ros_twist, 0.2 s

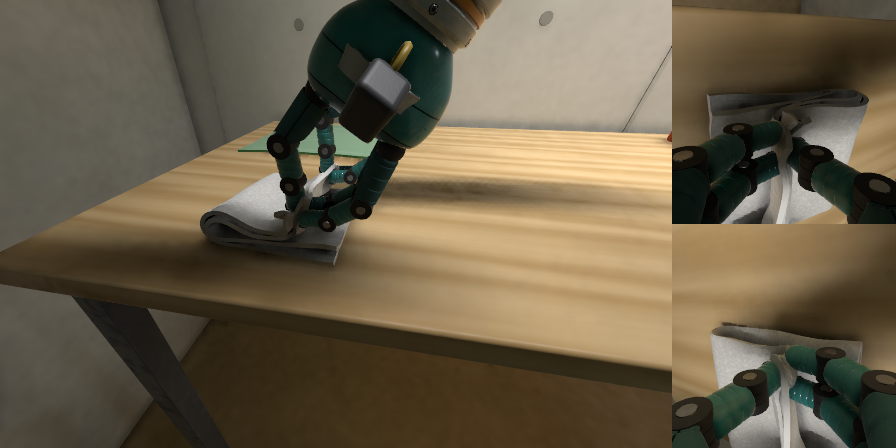R 468 -132 47, 23 47 -85, -52 -68 -52, 0, tips 0 -7 146, 12 9 145, -12 8 147. L 384 -74 48, 35 40 -85, 45 72 52, 0, tips 0 7 146, 12 -8 146, -12 -7 147. Base. Head -20 32. Camera 182 -31 152, 80 -29 -53, -34 -94 0

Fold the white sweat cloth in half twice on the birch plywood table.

right_twist: {linear: {x: -0.009, y: -0.015, z: -0.022}, angular: {x: 0.08, y: -0.05, z: -0.02}}
right_gripper: {position: 0.000}
right_thumb: {thumb_x: 0.000, thumb_y: 0.000, thumb_z: 0.000}
right_index: {index_x: 0.000, index_y: 0.000, index_z: 0.000}
right_middle: {middle_x: 0.000, middle_y: 0.000, middle_z: 0.000}
left_twist: {linear: {x: -0.008, y: -0.015, z: -0.024}, angular: {x: 0.05, y: -0.07, z: 0.04}}
left_gripper: {position: 0.000}
left_thumb: {thumb_x: 0.000, thumb_y: 0.000, thumb_z: 0.000}
left_index: {index_x: 0.000, index_y: 0.000, index_z: 0.000}
left_middle: {middle_x: 0.000, middle_y: 0.000, middle_z: 0.000}
cmd_vel: {linear: {x: 0.000, y: 0.000}, angular: {z: 0.00}}
head: {pan: 0.00, tilt: 0.00}
